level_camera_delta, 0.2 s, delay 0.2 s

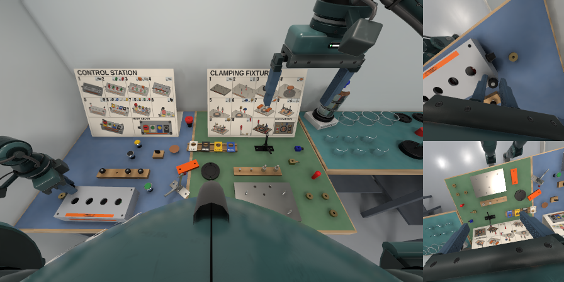R 176 189 271, 0 100 0, -100 0 0, 110. L -478 503 218, 1 100 1, -70 0 71, 27. Base. Head 0 50. Camera 1430, 0 77 64, 100 0 0

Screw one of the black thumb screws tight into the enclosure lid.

R500500500 L501500501501601500473 E499500
